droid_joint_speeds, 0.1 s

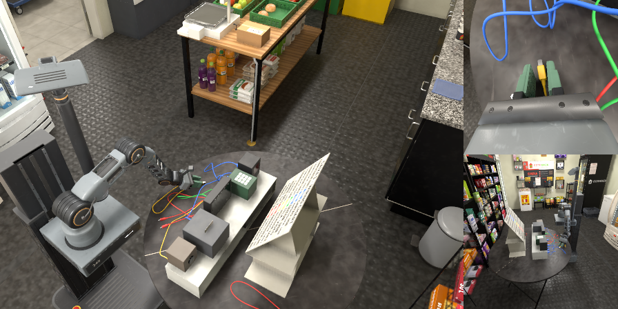R joints -90 69 90 -133 45 -18, 154 590 27, 51 70 -50, 81 -58 1, 23. Torso joints 520. Base. Camera 1055 -322 1535, -42 56 -72, 79 61 1

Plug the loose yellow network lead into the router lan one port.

[0.00, 0.00, 0.00, 0.00, 0.00, 0.00, 0.75, 0.000, 0.000, 0.000, 0.00]
